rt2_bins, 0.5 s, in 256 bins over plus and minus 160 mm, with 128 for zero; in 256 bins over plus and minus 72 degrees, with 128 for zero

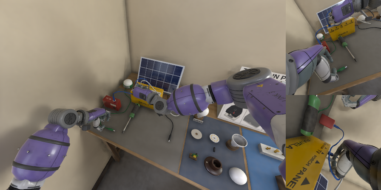R 619 -148 132, 95 -27 -17, 28 96 3, 0, tips 17 35 106, 19 54 109, 7 45 63, -10 44 56. L 474 78 45, -12 -17 -98, -81 58 0, 12, tips 17 -28 106, 18 -66 108, 6 -43 74, -10 -40 66. Base. Camera 135 -23 575, 66 -19 -72, -28 -96 0

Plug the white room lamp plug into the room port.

0 128 128 129 128 128 128 254 128 124 130 128 131 131 128 128 127 128 128 128 128 128 128 128 128 128 223 128 128 128 128 128 128 128 128 128 128 128 128 128 128 128
